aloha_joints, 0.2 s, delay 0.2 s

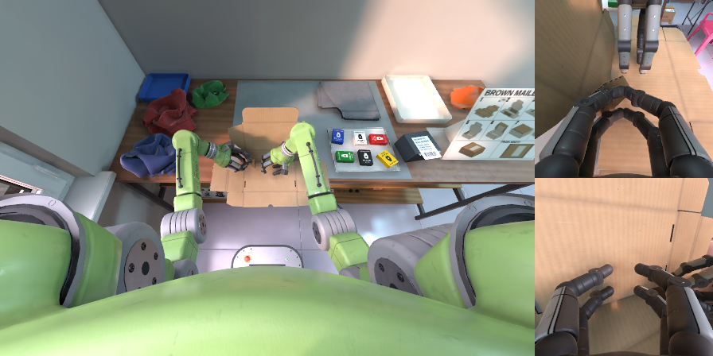R joints -11 -10 51 61 65 -120 -35, 483 -11 26, -1 42 -91, -3 91 42, 29, tips 18 -22 146, 18 23 147, -18 22 146, -18 -23 146. L joints 12 -10 53 50 92 -122 37, 498 90 46, 4 -77 -64, -100 -3 -2, 0, tips 18 4 145, 18 -4 146, -18 -5 146, -18 4 146. Torso joints 707. Base. Head 0 64. Camera 92 1 733, 44 0 -90, 0 -100 0
[0.204, -0.179, 0.921, 0.879, 1.609, -2.135, 0.651, 0.00, 0.018, 0.004, 0.145, 0.018, -0.004, 0.146, -0.018, -0.005, 0.146, -0.018, 0.004, 0.146, -0.198, -0.178, 0.895, 1.065, 1.141, -2.091, -0.619, 0.23, 0.018, -0.022, 0.146, 0.018, 0.023, 0.147, -0.018, 0.022, 0.146, -0.018, -0.023, 0.146, 0.707, 0.000, 0.000, 0.000, 0.001, 1.116]

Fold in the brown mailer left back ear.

[0.214, -0.213, 0.954, 0.896, 1.628, -2.164, 0.674, 0.00, 0.019, -0.027, 0.122, 0.018, 0.041, 0.107, -0.018, 0.039, 0.108, -0.018, -0.041, 0.107, -0.196, -0.175, 0.878, 1.064, 1.133, -2.073, -0.639, 0.32, 0.018, -0.033, 0.149, 0.018, 0.022, 0.147, -0.018, 0.023, 0.146, -0.018, -0.027, 0.148, 0.707, 0.000, 0.000, 0.000, 0.001, 1.116]
